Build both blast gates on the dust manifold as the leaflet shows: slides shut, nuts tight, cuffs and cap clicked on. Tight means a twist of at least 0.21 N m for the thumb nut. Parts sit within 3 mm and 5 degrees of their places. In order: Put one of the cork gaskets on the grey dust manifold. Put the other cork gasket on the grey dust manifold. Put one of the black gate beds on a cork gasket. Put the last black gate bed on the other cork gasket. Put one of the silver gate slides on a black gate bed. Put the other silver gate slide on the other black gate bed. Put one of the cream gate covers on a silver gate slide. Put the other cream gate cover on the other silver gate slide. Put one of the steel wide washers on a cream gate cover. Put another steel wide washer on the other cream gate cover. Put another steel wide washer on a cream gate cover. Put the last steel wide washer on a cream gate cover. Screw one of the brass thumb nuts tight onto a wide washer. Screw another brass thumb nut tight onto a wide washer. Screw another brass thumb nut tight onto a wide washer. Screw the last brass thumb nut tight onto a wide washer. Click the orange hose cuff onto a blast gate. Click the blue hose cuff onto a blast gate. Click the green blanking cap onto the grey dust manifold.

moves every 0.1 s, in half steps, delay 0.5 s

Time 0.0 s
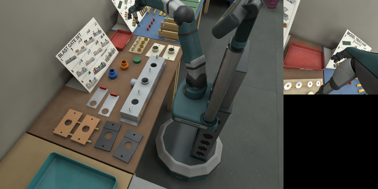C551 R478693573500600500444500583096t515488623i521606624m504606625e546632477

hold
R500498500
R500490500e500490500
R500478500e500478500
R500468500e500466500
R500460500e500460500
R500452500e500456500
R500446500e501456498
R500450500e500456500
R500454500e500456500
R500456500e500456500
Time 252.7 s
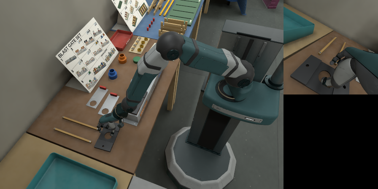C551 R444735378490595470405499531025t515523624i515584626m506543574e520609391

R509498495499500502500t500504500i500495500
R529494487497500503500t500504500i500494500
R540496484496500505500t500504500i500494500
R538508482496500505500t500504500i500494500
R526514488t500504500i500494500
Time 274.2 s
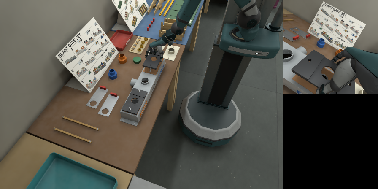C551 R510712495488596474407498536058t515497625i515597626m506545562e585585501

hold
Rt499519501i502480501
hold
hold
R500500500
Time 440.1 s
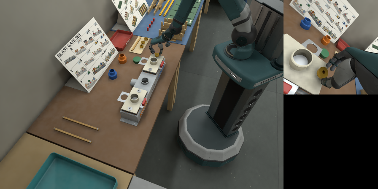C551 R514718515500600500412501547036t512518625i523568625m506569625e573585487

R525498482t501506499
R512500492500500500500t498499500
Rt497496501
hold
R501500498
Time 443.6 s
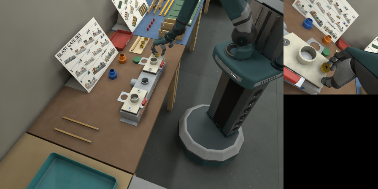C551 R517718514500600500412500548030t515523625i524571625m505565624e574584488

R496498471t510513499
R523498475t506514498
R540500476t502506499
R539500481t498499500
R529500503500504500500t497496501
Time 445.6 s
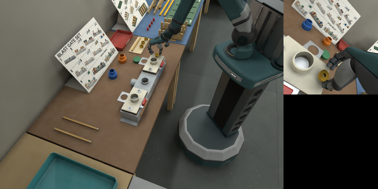C551 R513718512501600500410501544040t508515624i523570625m507570625e572585486

R500500497500500500500
R499500502t498497500
R502500504501498498500i500501500m500501500
R506502515508490496500t499498500
R509504526519478493500t499500500i499500500m499500500
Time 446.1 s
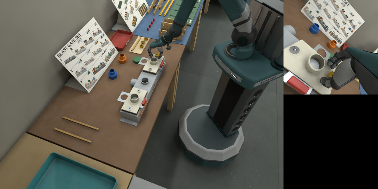C551 R514718506500600500409500540038t518521624i524575625m507575625e573584484

R509504518535456493500t500506500i499497500m500497500
R506502502546440492500t500504500i500496500m500496500
R502500494534456494500t500504500i500496500m500495500
Rt500503500i500496500m500495500
R500502500i500496500m500495500
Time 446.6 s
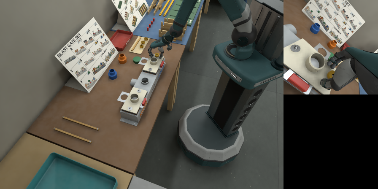C551 R515718508502600505407500536043t515518624i524576625m507576625e573584485

Rt500503500i500496500m500495500
Rt500503500i500496500m500495500
Rt500503500i501496500m500495500
Rt500499500i501495500m500501500
Ri500495500
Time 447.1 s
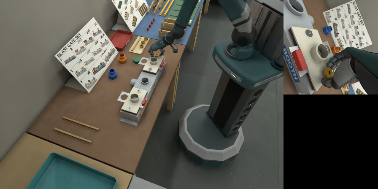C551 R516718510501596530400500505031t515524624i523571625m506569625e572584484

Ri500495500
Rt500501500i500499500m500499500
Rt501516496i499492497m500491497
Rt503531490i498485495m499485494
R502502501498502499500t504539483i497480492m499481491
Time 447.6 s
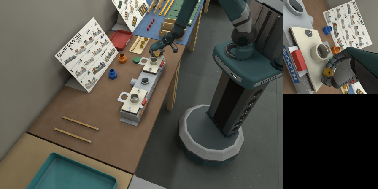C551 R515718510501596529400500505026t515525624i524565625m506567626e572584484

R502502504487516500500
R501502506475534502500t504538483i496480492m499481491
R499500507469544506500
R501500508470546508500t506537483m499480491
R501500508470548511500
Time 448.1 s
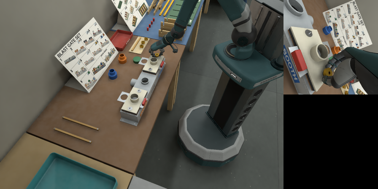C551 R516718510502596529400500505021t515528624i524562625m506565625e572584484

R504500508470548514500
R504500508472548515500
R505502507473546517500
R506502505475544521500
R506502505478540520500
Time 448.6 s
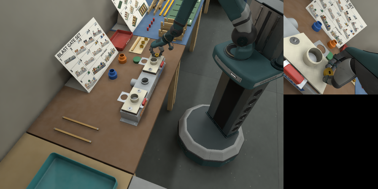C551 R516718510501600503409500540020t513529624i524562625m505564625e573584486

R505502504486524514500
R503502503495510506500t508537483i496479492
hold
hold
R500500500
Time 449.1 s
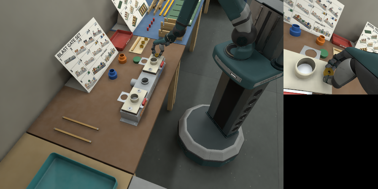C551 R516718511481597483432500573020t513529624i524563625m505564625e573585488

hold
hold
Ri498478490m501482492
R500500500
hold
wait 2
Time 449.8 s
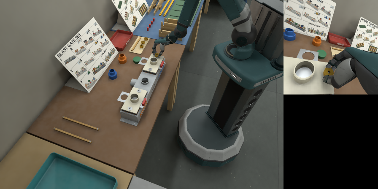C551 R516718511478596481435500576020t514528624i522563626m505564624e573585488

R500500500
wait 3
Rt505531488i496483494m498485495
R500500497499502502500t502513497i498493498m499494498
Rt500499500i500501500m500501500
R501502498499502502500t500497500i500503500m501503500
Rt500496500i500504500m501504500
R498500499501498498500t501492500i500510499m500509500
R497500497512480489500t501494500i499510499m500510500
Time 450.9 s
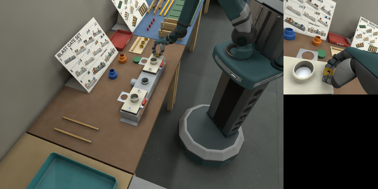C551 R516718511478596481435500576020t515528624i525562625m507564624e573585488

R494498495524456478500t501497500i499505500m499507501
R494498492538434470500m499499500
R494498492548420470500t500501500i500498500m499497500
R498502490556414476500
R499502489556420486500t500505500i500495500m500496500
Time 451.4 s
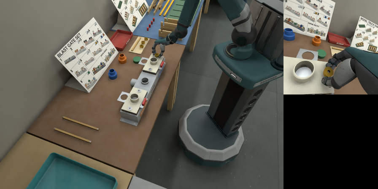C551 R516718511479596482434500575036t515521624i525571625m507572625e573585488

R499502492535450493500t500504500m500496500
R501502496514482496500t500504500i500495500m500496500
Rt500503500i500495500m500496500
Rt500503500i500495500m500496500
Rt500504500i500495500m500496500
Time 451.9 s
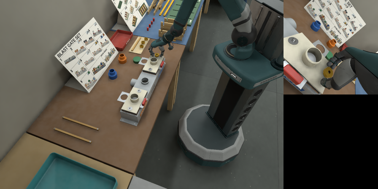C551 R516718510503598519402500520038t515520624i524573625m506574625e573584484

Rt500499500i500494500m500496500
Ri500494500m500501500
Rt500508498i500496499m500497499
R503504500t502525493i499490496m500490496
Rt504538485i497483493m499484493
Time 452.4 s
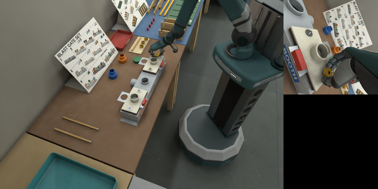C551 R516718510502595530400500505026t515525624i524566626m506567625e572584484

Rt504539482i497481492m499482492
Rt504539482i497480492
Rm499481491
R500502503497504500500
R499502504486518501500
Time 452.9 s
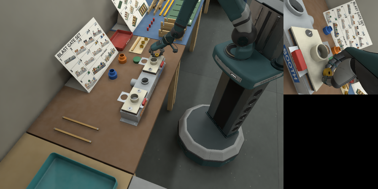C551 R516718510502596530400500505021t516528624i523563625m506565625e572584484

R499502507475534502500
R499500510469544506500
R499500510468548510500
R501500508470548511500
R502500510470548514500
R504500508472548515500t512538482
R505500509472548518500
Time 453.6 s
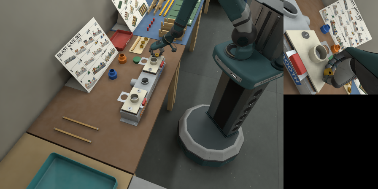C551 R516718510504598521401500516020t513529624i524562625m505565625e573584484

R506502508475546521500
R508502506478540520500t515538482
R506502505486526514500
hold
hold
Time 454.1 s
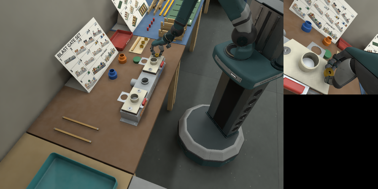C551 R515718510493599491419500558019t508529623i525561625m505565625e574584487

Rt516537483i495480492m500479491
Rt513529489i496485494m500484493
Rt504510497i499495498m500494498
R500502503499504502500t499499500i501500500m500501500
Rt499497500i501503500m500503500
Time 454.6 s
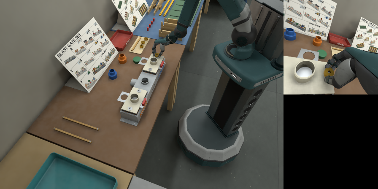C551 R516718510478596481434500575019t509530623i525562625m505566625e573585488

R502502501t500496500i500505500m500505500
R502500501499502502500t503492500i500510499m501510500
R500500500501498498500t505493501i499509500m502511501
R496500499512480489500t505496501i499505500m502507501
R494498498525456476500i499501500m501498500
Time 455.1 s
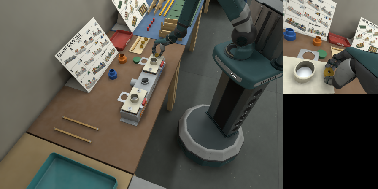C551 R516718511477596481435500576023t509527623i525563626m505567625e573585488

R495498493538434470500t502501500m500495500
R495500491548420470500
R497502487555416478500
R497502487556420486500t501504500i500496500m500495500
R499500492536450491500
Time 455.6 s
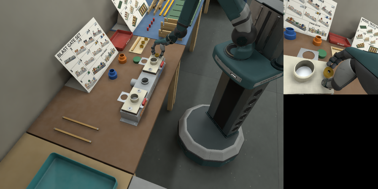C551 R516718511484598485428499570041t514520624i524574625m507578625e573585487

R501502496514482496500t500504500i500496500m500495500
Rt500504500i500496500m500495500
R501502498500500500500i500496500m500495500
Rt500504500i500496500m500495500
Rt500499500i500496500m500500499
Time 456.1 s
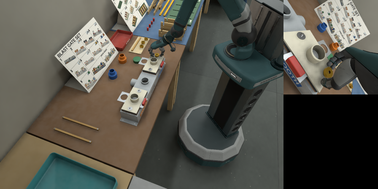C551 R516718510502596527400500508034t515522624i524572625m506571625e572584484

R502502501i500496500m500501499
R502502501496504499500i500496500
R500502503486518501500i500495500
R501502506475534502500t501508498i499497499m500497499
R502500507469542506500t502524493i498491496m499490496
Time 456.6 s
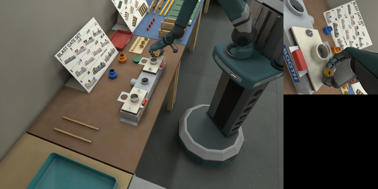C551 R516718510501595530400500504026t515525625i524567625m506566626e572584484

R501500508470546508500t504536485i497484493m499483493
R501500508470548511500t504534486i497483493m499483493
R502498510470548514500t505535484i497482493m499481492
R504498511472548515500
R505500512472548518500i498484494
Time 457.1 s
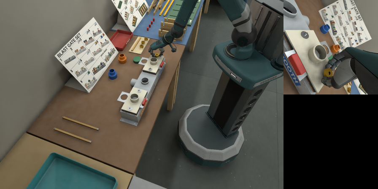C551 R516718510504598517402500520024t515526624i524563625m506566625e573584485

R508500512475546521500t509535484
R510500513478542520500
R508500512486528514500t512535484i496486494m499478490
hold
R505500507
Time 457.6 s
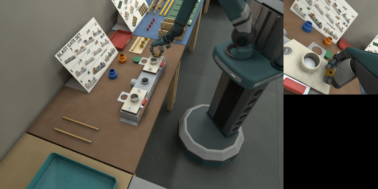C551 R515718509494599491419500558019t510529623i523560624m506567625e573585486

hold
R502500501500500500500
hold
hold
R503500505t511535484
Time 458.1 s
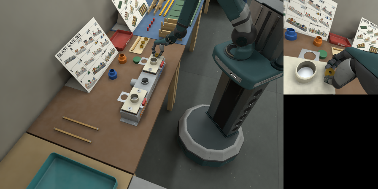C551 R515718510478596481434500575019t511530623i524560625m505567625e573585488

R500500500500500500500
hold
hold
hold
R500500500500500500500
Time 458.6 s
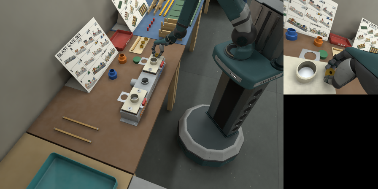C551 R515718510479596482433499575019t511530623i523560624m505567624e573585487

Rt500530486i498484494m501476490
Rt495515492i499488495m501481492
Rt495516492i499487495
Rt495517491i498485494m497481492
R513500497498502499500t496514493i498487495m498482493
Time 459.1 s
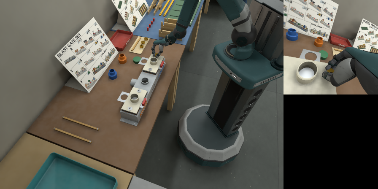C551 R514718510478596482433499574000t525550616i522554622m504563623e572585487

R516500503497506500500t493499500i499497498m499492497
R519500505497508500500t490478506i501511501m500505500
R517500504497506500500t489470507i501515501m500511501
Rt487466507i501514501m500511501
R514504499498502499500t486464506
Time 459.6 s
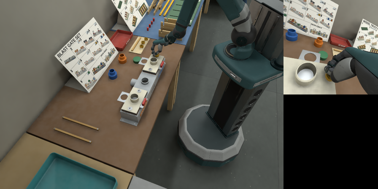C551 R514718510478596482433499574000t526551617i522556624m506562625e572585487

R507510498504492493500t484467504m500502500
R494506498517470483500t490487501
R494498495532446474500t499505500
R495498491543428471500t503511500
R493500489553416471500
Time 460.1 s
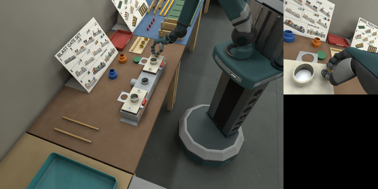C551 R516717511477595481436500577034t520523624i524572625m506573626e573585488

R496502489558414478500t502505500
R499502489550430487500t501505500i500495500m500495500
R501502493526464493500t500505500
R501502496507490498500t500505500i500495500m500495500
Rt500505500i500495500m500495500
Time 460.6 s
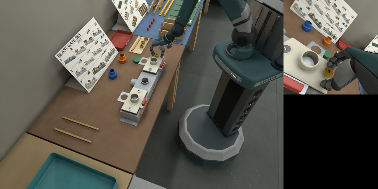C551 R516718510502600506407499536040t514518625i524573625m506573625e573584485

Rt500505500i500495500m500495500
Rt500500499i500495500m500495500
Ri500495500m500500499
Ri500494500
Rt501508499i500497499m500496499
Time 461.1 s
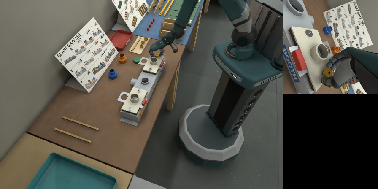C551 R516718510502595530400501504028t515525625i523568625m506567625e572584484

Rt502524493i499490496m500488496
R503504503493510499500t504537486i498483493m499482492
R501502506480526502500t504540482i497481492m499480490
R501500508472538505500t504538483
R501500508468544507500m499479490
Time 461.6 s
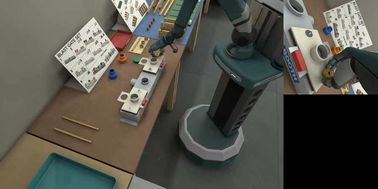C551 R515718510502596530400500504025t515525624i524564626m506565625e572584484

R502500510468548510500
R504500511468550513500t509538483i497485494m500478490
R504500511470550514500
R505500509470548517500t513537483i497484493
R506502508473546519500
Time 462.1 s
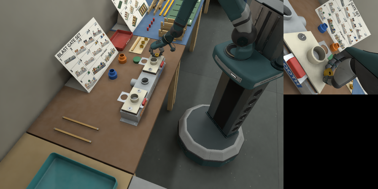C551 R515718509504599513404500527020t511528624i524560624m505565625e573584485

R508502506475544521500
R508502506480536517500t518537483m498477489
R506502505489520509500
R505502504496508505500t521536483i495483493m496475488
Rt522536483
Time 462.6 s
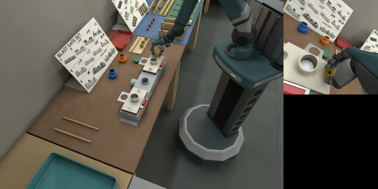C551 R515718510489599487423500564018t506529623i525560624m507566625e573584487

R503502503
R500500497500500500500t523537483i496480492m493475488
hold
Rt524538482
Rt524538481i497479491m503481491
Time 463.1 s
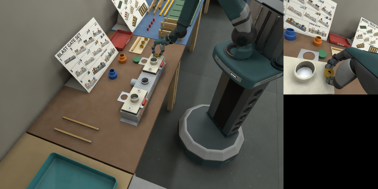C551 R516718511478596481435500576019t506530622i524562625m512566625e573585488

hold
Rt516529489i498483494m503486494
R498502499t506510498i499493498m500494498
R500502500499504502500t499499500i500501500m498500500
Rt500497500i499503500m498502500
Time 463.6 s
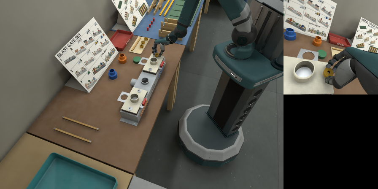C551 R516718511478596481434500575018t507530623i523563626m500562624e573585488

R502504501497504500500t501495500i499504500m498504500
Rt506488501i500511500m500512500
R500502500501498498500t508492501i501507499m501511500
R497502500512480489500m504512500
R494500498524458478500t504500501i501500500m505506501
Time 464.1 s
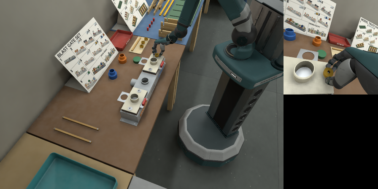C551 R516718511477596481435499576021t505529623i523566626m502565625e573585488

R492500494540434471500m505501501
R493500489550418471500i500499500m502498500
R497500487556414476500m501495500
R500502487555420484500t500505500i500495500m500495500
R501502493536450491500m500495500
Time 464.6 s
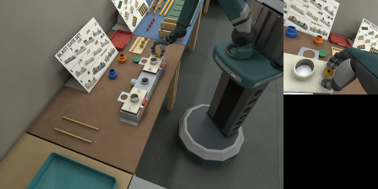C551 R516719511488598486425500566043t514519624i524574625m504579625e573585487

R501504496t500505500i500496500m500495500
Rt500504500i500495500m500495500
Rt500505500i500495500m500495500
Rt500499500i500495500m500495500
Rt500499500i500494500m500495500
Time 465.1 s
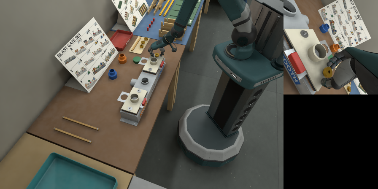C551 R516718510502596527400500508036t515522625i523572625m507574625e573584485

Ri501494500m500495500
Ri501494500m500501500
Rm500501500
Rt502517496i499492498m499492497
Rt503532489i498485494m499484494
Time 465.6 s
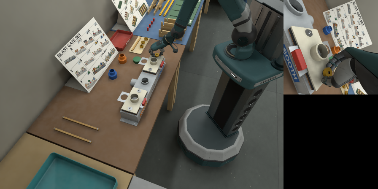C551 R515718510501595530400500505027t515524625i523567626m507566625e572584484

Rt505542481i497479491m499480491
hold
Rt504540482i496480492m499480491
R503506500497504500500m498480490
R503504503487516500500
R502504507477528502500
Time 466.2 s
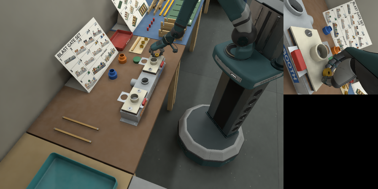C551 R515718510501595530400500505022t515526624i524563626m506564625e572584484

R501504508473538504500
R502502510471542507500
R502502510471544507500
R504502508473542511500t510538482m501479490
R504502508475540511500
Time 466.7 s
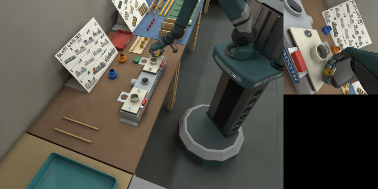C551 R516718510503597524401500512020t514528624i525561625m505564625e573584484

R505502507478536510500t513538483
R505502504486524507500
Rt515538482i495481492m495478490
hold
Rt517538482
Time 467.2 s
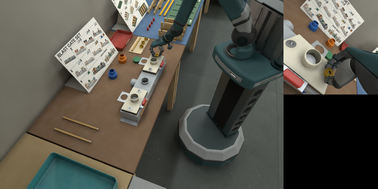C551 R515718510499600499411499546019t508529623i525561625m508565625e573584486

Rt514529489i495485494m496482492
Rt505510498i498495498m499494498
Rt500499500i500501500m501501500
Rt500497500i500503500m502503500
Rt500495500i500504500m501504500
